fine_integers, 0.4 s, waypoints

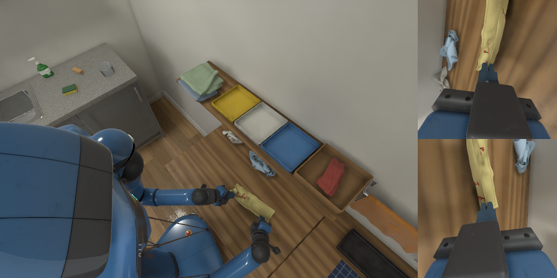R 492 -63 69, 46 53 -72, 69 30 66, 2. L 420 105 70, 69 -4 -72, -70 -30 -65, 3. Base. Camera 260 -185 1138, 15 52 -84, 91 -41 -9
49223,-6268,6890,13982,24120,11093,220,41980,10506,6951,-20696,15494,-8699,261,0,0,0

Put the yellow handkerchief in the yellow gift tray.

46304,-7521,4468,13526,23702,11602,0,39176,9264,4543,-20068,15202,-8977,513,-3,-5,-2
